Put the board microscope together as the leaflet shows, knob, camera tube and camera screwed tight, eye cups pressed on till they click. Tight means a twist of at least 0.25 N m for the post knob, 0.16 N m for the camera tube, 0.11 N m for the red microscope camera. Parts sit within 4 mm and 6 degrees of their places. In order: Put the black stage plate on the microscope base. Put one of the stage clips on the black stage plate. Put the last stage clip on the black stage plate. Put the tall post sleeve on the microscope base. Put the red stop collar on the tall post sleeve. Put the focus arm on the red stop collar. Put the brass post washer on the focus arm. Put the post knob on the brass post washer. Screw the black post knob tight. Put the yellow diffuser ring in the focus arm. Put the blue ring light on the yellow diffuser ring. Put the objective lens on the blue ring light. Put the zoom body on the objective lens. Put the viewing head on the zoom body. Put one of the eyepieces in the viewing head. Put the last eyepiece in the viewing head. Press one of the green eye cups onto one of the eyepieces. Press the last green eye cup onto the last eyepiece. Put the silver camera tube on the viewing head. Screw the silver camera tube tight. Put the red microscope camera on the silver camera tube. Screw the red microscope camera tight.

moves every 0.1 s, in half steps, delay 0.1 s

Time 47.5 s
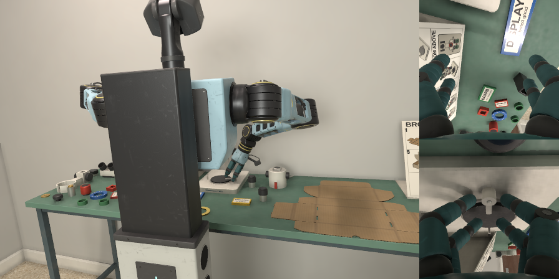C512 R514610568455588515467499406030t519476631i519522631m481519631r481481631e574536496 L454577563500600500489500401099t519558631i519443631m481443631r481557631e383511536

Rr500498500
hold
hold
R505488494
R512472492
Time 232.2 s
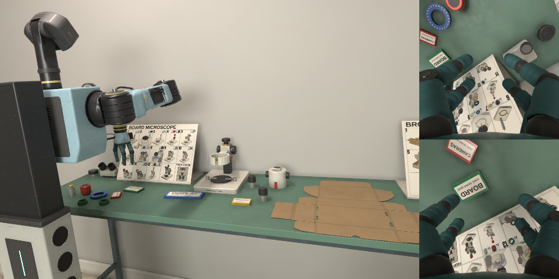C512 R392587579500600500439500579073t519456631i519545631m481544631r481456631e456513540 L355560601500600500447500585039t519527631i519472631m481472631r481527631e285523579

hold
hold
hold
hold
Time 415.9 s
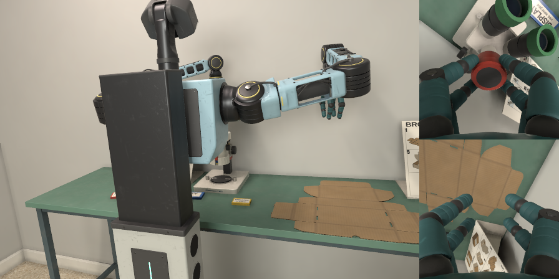C512 R609543527500600500505500600040t519472631i519528631m481528631r481472631e593508454 L504541577500600502404500472023t519519630i519480630m481478631r481521631e431503558

L496500499501628502500i502521491m502523490r502477490e503508501
L497500499501628502500i502521491m502523490r502477490
L497500499501626502500i502521492m502523491r502477491
L497500499501626502500i502521491m502522491r502477490e502502499
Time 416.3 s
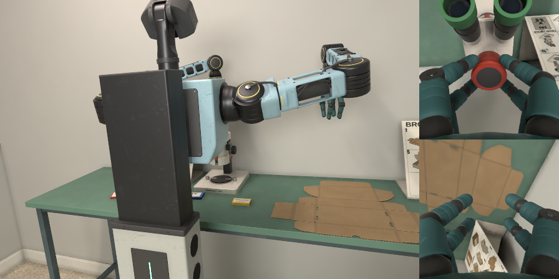C512 R609542527500600500505500600040t519472631i519528631m481528631r481472631e593508454 L503541577500600502413499549023t519520631i519480630m481479630r481521631e430505559

L496500499501626502500i502521491m502522491r502477490
L496500499501626502500i502521491m502522491r502477490
L497500499501628502500i502521491m502522491r502477490
L497500499501628502500i502521491m502522491r502477490e502504499
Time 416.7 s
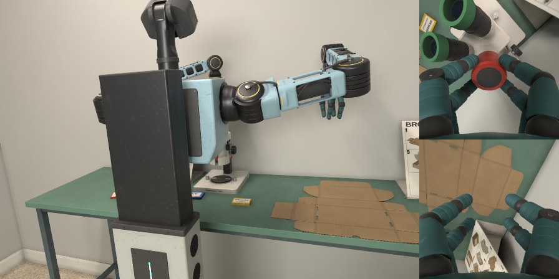C512 R609543527500600500505500600040t519472631i519528631m481528631r481472631e593507454 L503541577500600502472498596023t519520631i519480630m481479630r481521631e430505559

L497500499501628502500i502521491m502522491r502477490
L497500499501626502500i502521491m502522491r502477490
L497500499501626502500i502521491m502522491r502477490
L497500499500620500500i502521491m502522491r502477490e506500500
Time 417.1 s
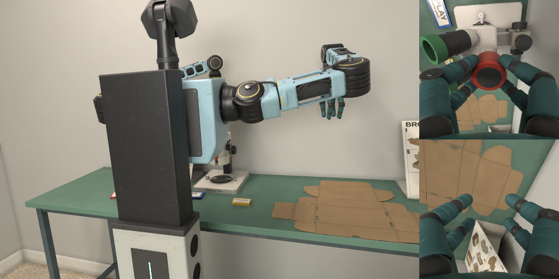C512 R609543527500600500505500600040t519472631i519528631m481528631r481472631e593507454 L503541577500600501549499587023t519520631i519480630m481479630r481521631e431506559

L497500499500608500500i502521492m502522491r502477491
L497500499500580500500i502521492m502522491r502477491
L497500499500544500500i502521492m502522491r502477491
Li502521492m502522491r502477491
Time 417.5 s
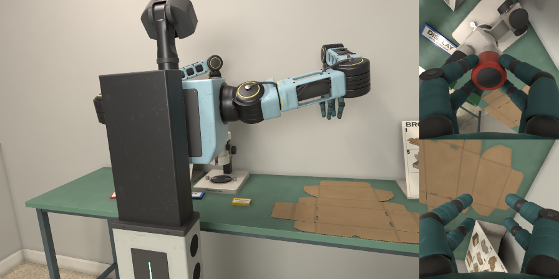C512 R609543527500600500505500600040t519472631i519528631m481528631r481472631e593508454 L504541577501600501590499544023t519520631i519480630m481479630r481521631e431506559

Li502521492m502522491r502477491
Li502521492m502522491r502477491
L497500497500500500500i502521491m502522491r502477490
Lt499494498i501511496m501512496r501488496
Lt500499500i500500501m500499500r500500501
Lt500502500i500498500m500498500r500502500
Lt500504500i500496500m500496500r500504500
L497502499t500508500i500493500m500493500r500507500
Lt499509500i500492500m500492500r500507500
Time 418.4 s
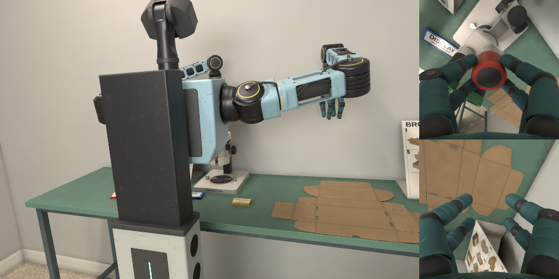C512 R609543527500600500505500600040t519472631i519528631m481528631r481472631e593508454 L504541577501600501591499541029t519522631i519477631m481476631r481524631e431507559

Lt499506500i500495500m500496500r500504500
Lt500502500r500501500
hold
Lt500499500
L497498497500484500500
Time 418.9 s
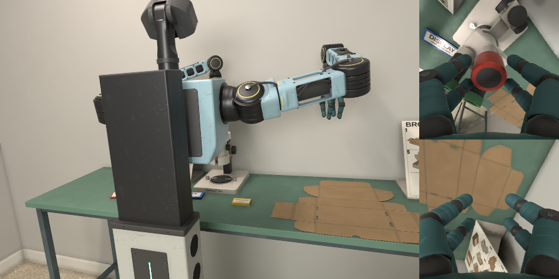C512 R609543527500600500505500600040t519472631i519528631m481528631r481472631e593508454 L504541577501600501591499541042t519530631i519471631m481470631r481529631e431507559

L497498497500456500500
L497498497500422500500
L497500497500396500500e506492498
L497500497500382500500
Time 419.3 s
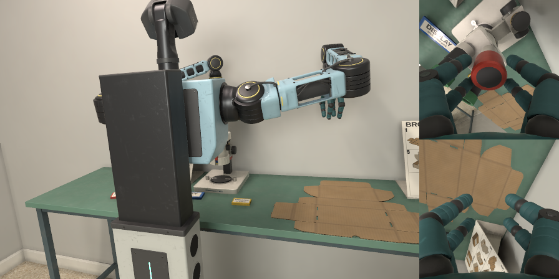C512 R609543527500600500505500600040t519472631i519528631m481528631r481472631e593508454 L504541577500600501580499561042t519529631i519471631m481470631r481529631e431507559

L497498497500378500500
L497498499499376498500
L497498499501374497500
L496500499501374497500e497492499
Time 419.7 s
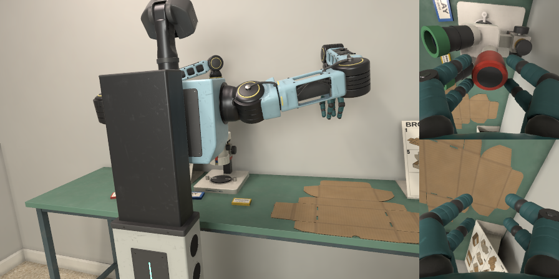C512 R609543527500600500505500600040t519472631i519528631m481528631r481472631e593508454 L504541577500600501518499598042t518529631i519471631m481470631r481529631e431506559

L495500497499374498500
L497500497499376498500
L497500499499376498500
L497498499499376498500
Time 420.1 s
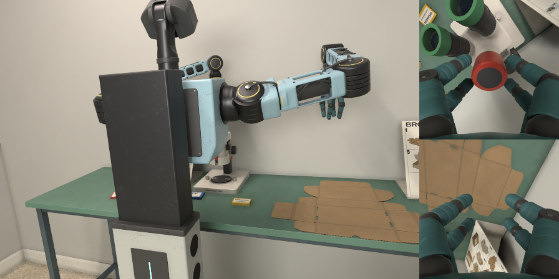C512 R609543527500600500505500600040t519472631i519528631m481528631r481472631e593507454 L503541577500600501444499583042t519529631i519471631m481470631r481529631e431505559

L497498499499374498500e501492497
L496498499499374498500
L496500499499374498500
L497498499499374498500
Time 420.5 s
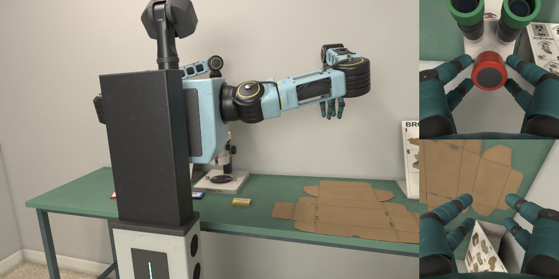C512 R609543527500600500505500600040t519472631i519528631m481528631r481472631e593507454 L504541577500600501402500520042t518529631i519471631m481470631r481529631e431504559

L497500499499374498500e503490497
L497498497499376498500
L497500497501376497500
L495498497501376497500
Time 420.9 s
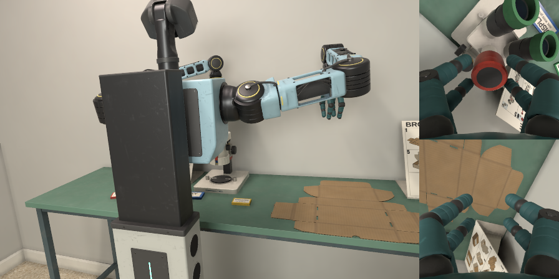C512 R609543527500600500505500600040t519472631i519528631m481528631r481472631e593507454 L504542577500600501416500445042t518529631i519471631m481470631r481529631e431503558

L496498499499374498500
L496498499499374498500e501492497
L497500499499374498500
L497500499501376497500
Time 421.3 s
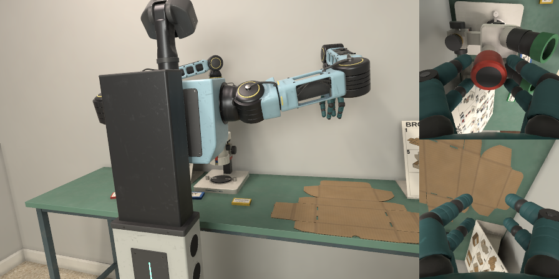C512 R609542527500600500505500600040t519472631i519528631m481528631r481472631e593507454 L503541577500600501479501402042t518529631i519471631m481470631r481529631e430502558

L497500497501376497500e501490497
L497498497499382498500
L497498499499394498500
L497498499500420500500t500496500i500504500m500504500r500495500
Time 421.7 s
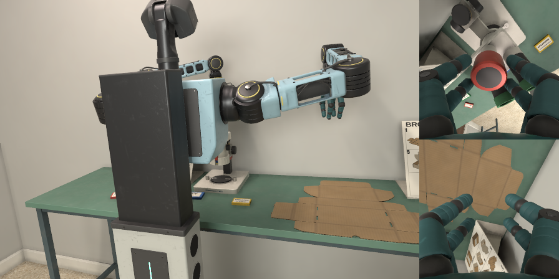C512 R609543527500600500505500600040t519472631i519528631m481528631r481472631e593507454 L504541577500600501552501415042t518529631i519471631m481470631r481529631e430500558

L497500499500456500500
Lt500495500i500504500r500495500
Lt500496500i500504500m500504500r500495500
Lt500496500i500504500m500504500r500495500
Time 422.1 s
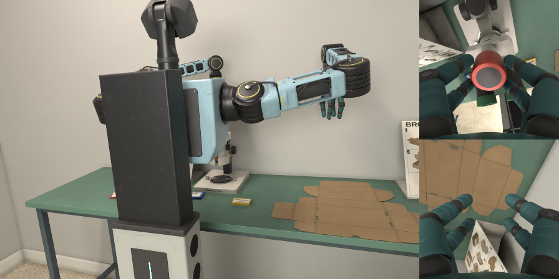C512 R609543527500600500505500600040t519472631i519528631m481528631r481472631e593507454 L504541577500600501579500438035t519525631i519474631m481473631r481525631e430500558

Lt500496500i500504500m500504500r500495500
Lt500501500i500501500m500504500r500498500
Lt500497499i500505499m500505499r500494498
Lt500491497i500514496m500513496r500486495
Lt500486496i500520493m500519494r500480492
Lt500490497i500515495m500515495r500484494
Li500515495
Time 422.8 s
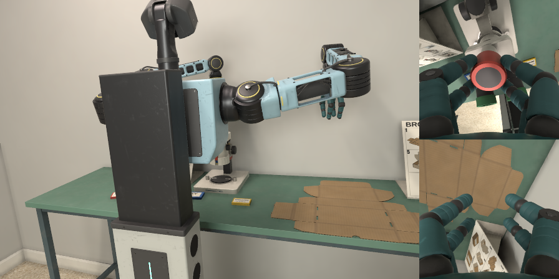C512 R609543527500600500505500600040t519472631i519528631m481528631r481472631e593507454 L504542577500600501578500438027t519521630i519478631m481478630r481520631e430500558

Li500516495m500515495r500484494
Lt500490497
L496498499500516500500m500516495r500483494
L496498499500544500500i500517494
L496498499500576500500m500517494r500482494e504504501
L497498497500602500500t499489496i500519493m500518494r500481493
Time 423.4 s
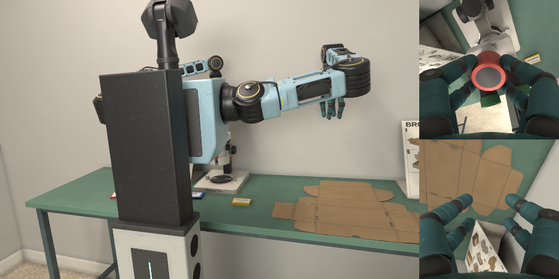C512 R609543527500600500505500600040t519472631i519528631m481528631r481472631e593507454 L504542577500600501568501426026t519521630i519478631m481478630r481520631e430500558

L497498497501618502500t499487495i500521492m500520492r500479491
L497498499501624502500r500478491e506506500
L497498499501626502500m500521492
L497498499500624500500
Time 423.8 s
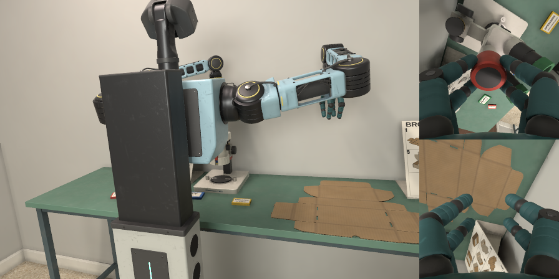C512 R609542527500600500505500600040t519472631i519528631m481528631r481472631e593507454 L504542577500600501503501400026t519520630i519478630m481478630r481520631e430501558

L497498499500624500500
L497498499500626500500e504504501
L497498499501626502500
L497498497501626502500
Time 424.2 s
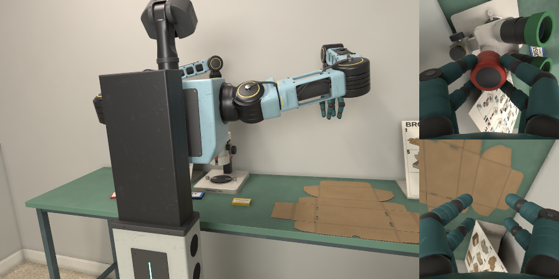C512 R609543527500600500505500600040t519472631i519528631m481528631r481472631e593507454 L504542577500600501432501427026t519520630i519478630m481478630r481520631e430503559

L497498497499626503500
L497498497499626503500e508504499
L497498499501624502500
L497498497501624502500
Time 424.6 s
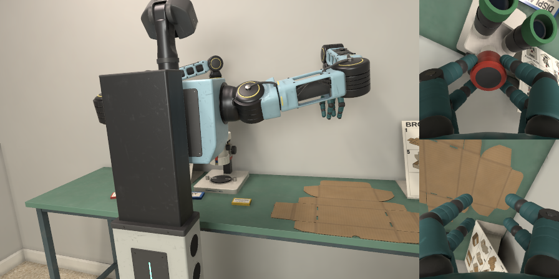C512 R609543527500600500505500600040t519472631i519528631m481528631r481472631e593508454 L504542577500600501400500495026t519520630i519478630m481478630r481520631e431504559

L497498497501626502500
L497498497501626502500e506504500
L497498497501626502500
L495498497501624502500
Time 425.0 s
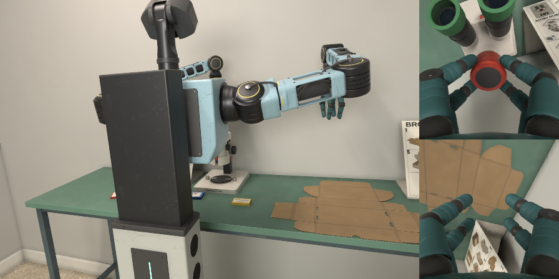C512 R609543527500600500505500600040t519472631i519528631m481528631r481472631e593508454 L504542577500600501425500567026t519520630i519478630m481478630r481520631e431505559

L497498497501626502500
L497498497501626502500e504502499
L497500497501626502500
L495498497501624502500
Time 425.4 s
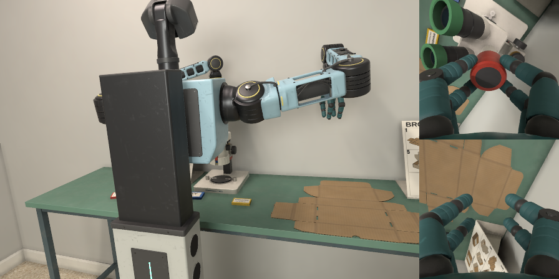C512 R609543527500600500505500600040t519472631i519528631m481528631r481472631e593508454 L504542577501600501494499600026t519520630i519478630m481478630r481520631e431506559

L495498497501624502500
L497500499501626502500e506500498
L497500499501618502500
L495498497501606502500
